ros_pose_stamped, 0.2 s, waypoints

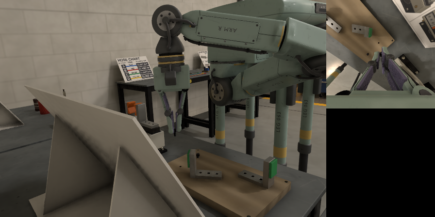R 571 91 131, 0 0 -100, 73 -68 0, 5. Base. Camera 934 523 315, -59 -77 -24, -78 62 -7
pose: {position: {x: 0.5715, y: 0.0912, z: 0.1314}, orientation: {x: -0.916, y: -0.400, z: -0.003, w: 0.001}}
gripper: {position: 0.0045}
base: {forward: 0.0000, left: 0.0000, turn_left: 0.000}

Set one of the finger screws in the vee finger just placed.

pose: {position: {x: 0.5714, y: 0.0767, z: 0.1570}, orientation: {x: -0.916, y: -0.400, z: -0.002, w: 0.002}}
gripper: {position: 0.0003}
base: {forward: -0.0001, left: 0.0001, turn_left: 0.000}
